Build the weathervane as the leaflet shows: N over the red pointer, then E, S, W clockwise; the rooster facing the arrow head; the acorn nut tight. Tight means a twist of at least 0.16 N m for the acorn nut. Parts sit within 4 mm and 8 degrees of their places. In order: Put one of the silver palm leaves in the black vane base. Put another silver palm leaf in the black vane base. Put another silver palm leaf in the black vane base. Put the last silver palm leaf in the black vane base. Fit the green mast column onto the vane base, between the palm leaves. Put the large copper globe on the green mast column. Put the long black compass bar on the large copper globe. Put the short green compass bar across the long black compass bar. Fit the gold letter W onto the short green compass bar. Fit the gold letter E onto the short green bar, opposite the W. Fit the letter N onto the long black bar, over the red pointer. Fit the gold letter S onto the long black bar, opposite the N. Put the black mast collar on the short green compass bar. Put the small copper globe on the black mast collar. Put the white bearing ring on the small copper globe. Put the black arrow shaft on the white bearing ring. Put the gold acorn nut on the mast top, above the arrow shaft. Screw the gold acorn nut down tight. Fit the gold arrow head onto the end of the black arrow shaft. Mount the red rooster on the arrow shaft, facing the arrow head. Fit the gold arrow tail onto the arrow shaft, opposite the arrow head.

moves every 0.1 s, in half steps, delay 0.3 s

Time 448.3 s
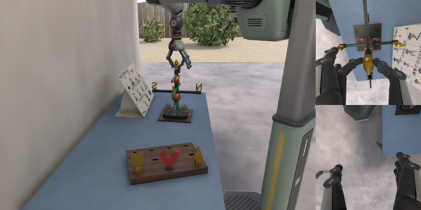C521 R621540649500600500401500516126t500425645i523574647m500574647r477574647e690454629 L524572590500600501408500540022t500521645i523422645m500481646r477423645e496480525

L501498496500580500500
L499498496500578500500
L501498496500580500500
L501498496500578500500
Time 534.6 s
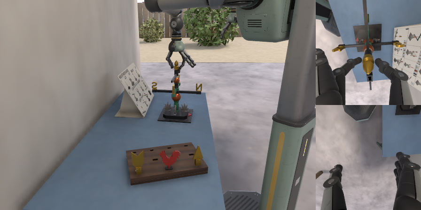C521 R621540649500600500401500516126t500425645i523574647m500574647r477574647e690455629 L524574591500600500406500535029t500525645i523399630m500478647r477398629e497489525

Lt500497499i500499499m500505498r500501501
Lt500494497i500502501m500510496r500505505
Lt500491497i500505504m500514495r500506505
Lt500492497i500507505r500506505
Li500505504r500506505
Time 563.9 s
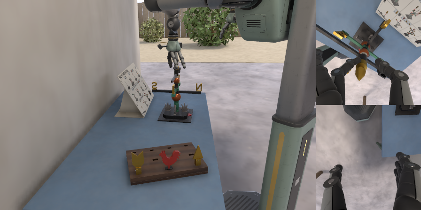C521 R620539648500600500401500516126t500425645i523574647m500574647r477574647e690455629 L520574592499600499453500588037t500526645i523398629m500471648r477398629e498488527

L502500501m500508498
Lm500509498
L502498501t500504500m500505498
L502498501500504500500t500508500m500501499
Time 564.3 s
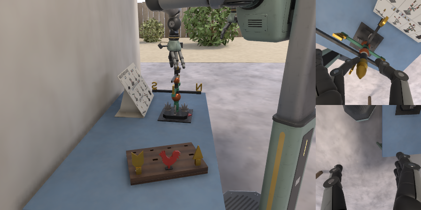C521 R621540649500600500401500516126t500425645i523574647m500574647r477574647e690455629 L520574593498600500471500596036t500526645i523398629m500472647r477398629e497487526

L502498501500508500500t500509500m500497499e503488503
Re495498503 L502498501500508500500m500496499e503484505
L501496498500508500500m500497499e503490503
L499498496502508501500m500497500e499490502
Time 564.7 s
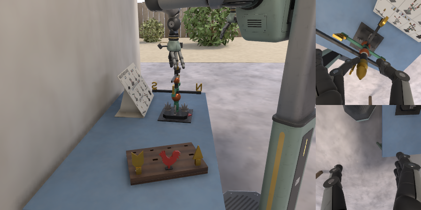C521 R621540649500600500401500516126t500425645i523574647m500574647r477574647e690456628 L520574593498600500474500596043t500531645i523398629m500471646r477398629e498486527

L500500494500508500500e501494504
L499496496500508500500e503490505
L501500496500508500500e503490505
L501498498500508500500e503490505
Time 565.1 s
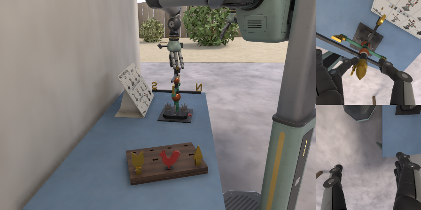C521 R621539649500600500401500516126t500425645i523574647m500574647r477574647e690455629 L520573593498600500480500598050t500535645i523398629m500467646r477398629e498484527

hold
hold
hold
hold
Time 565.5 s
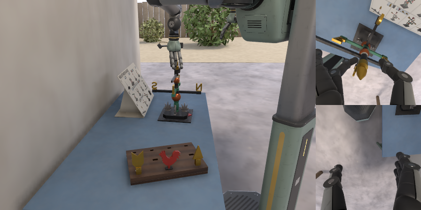C521 R621540649500600500401500516126t500425645i523574647m500574647r477574647e690455628 L520573593498600500484500599050t500535645i523398629m500467646r477398629e498482527

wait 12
L501498496500490500500
L505498497500474500500
L506498500500464500500
L506498500500460500500
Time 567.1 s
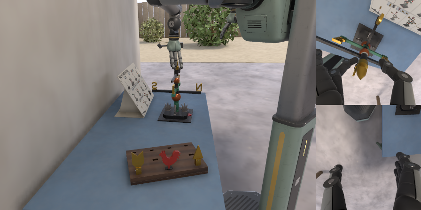C521 R621540649500600500401500516126t500425645i523574647m500574647r477574647e690455628 L520573593498600500481500598050t500535645i523398629m500467646r477398629e498482527

L506500500500460500500m500500501
L506498502502458501500
L504498501502468501500
L504500499500486500500m500504500
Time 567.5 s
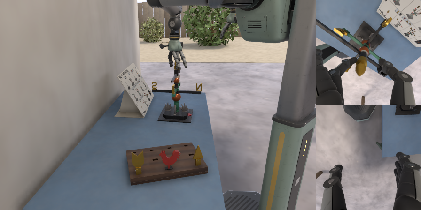C521 R621540649500600500401500516126t500425645i523574647m500574647r477574647e690455629 L521574594498600499454500589053t500535645i523398629m500464647r477398629e499484528

Lm500505499
L501498498m500506499
Lm500506499
L501498498m500506499
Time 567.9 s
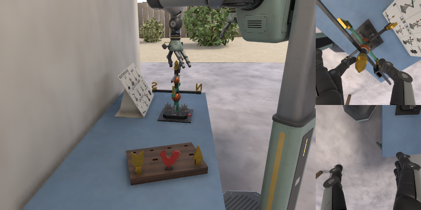C521 R621540649500600500401500516126t500425645i523574647m500574647r477574647e690455629 L522574594498600499442500581054t500535645i523398629m500463647r477398629e499485529

Lm500506499
Lm500507499
L499498497
Lm500507499
hold
Lt500497500m500502500
Lt500495500m500501500
hold
L499498496t500495500m500501500
Lt500495500m500501500
Lt500495500
Lt500495500
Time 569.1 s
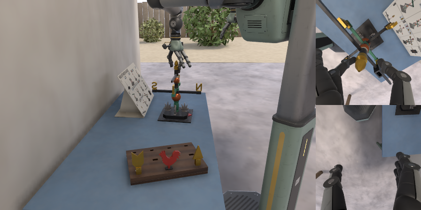C521 R621540649500600500401500516126t500425645i523574647m500574647r477574647e690455629 L522573594498600499442500581050t500531645i523398629m500463647r477398629e499485529

Lt500495500
Lt500495500
Lt500495500
Lt500495500
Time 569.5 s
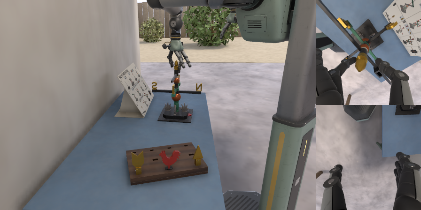C521 R621540649500600500401500516126t500425645i523574647m500574647r477574647e690455629 L522573594498600499442500581044t500525645i523398629m500463647r477398629e499485529

Lt500495500
Lt500495500
Lt500495500
Lt500495500
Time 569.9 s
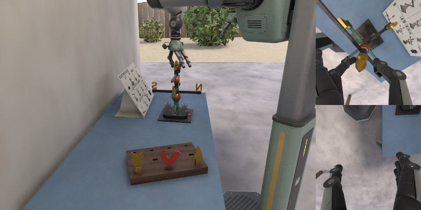C521 R621540649500600500401500516126t500425645i523574647m500574647r477574647e690455629 L522573594498600499442500581039t500520645i523398629m500463647r477398629e499485529

Lt500495500
Lt500495500
Lt500495500
Lt500495500
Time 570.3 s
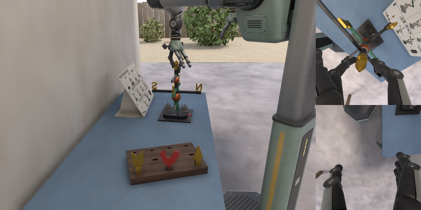C521 R621540649500600500401500516126t500425645i523574647m500574647r477574647e690455629 L522573594498600499442500581033t500514645i523398629m500463647r477398629e499485529

Lt500495500
Lt500499500m500502500
Lt500496498i500500501m500510498r500502502
Lt500491495i500502502m500520496r500505504
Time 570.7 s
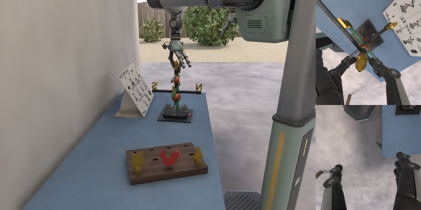C521 R621540649500600500401500516126t500425645i523574647m500574647r477574647e690455629 L522573594498600499442500581027t500508645i523398629m500463647r477398629e499485529

Lt500485492i500506505m500529492r500506505
Lt500486492i500506505m500529491r500506505
L499498497t500485492i500506505m500530491r500506505
Lt500485492i500506505r500507505
Li500507505m500529491r500507505
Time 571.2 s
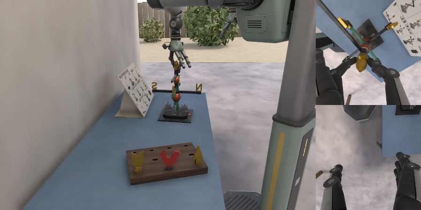C521 R621540649500600500401500516126t500425645i523574647m500574647r477574647e690455629 L523574594498600499442500581021t500506643i523401632m500467646r477402633e499485529

Li500507504r500507504
Li500507504r500507504
Li500507504r500507504
Li500507504r500507504
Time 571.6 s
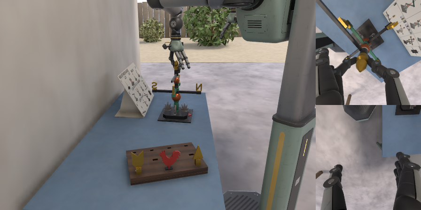C521 R621540649500600500401500516126t500425645i523574647m500574647r477574647e690455629 L523574594498600499442500581021t500505643i523408638m500467646r477410639e499485529

L501498498i500507504r500506503
Li500507503
hold
Lr500502501
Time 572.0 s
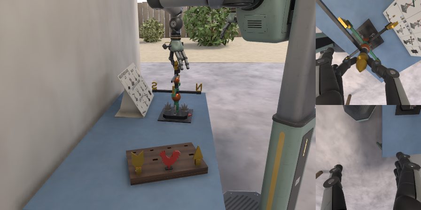C521 R621540649500600500401500516126t500425645i523574647m500574647r477574647e690455629 L523574594498600499442500581021t500505643i523417642m500467646r477418644e499485529

hold
hold
hold
L499498496
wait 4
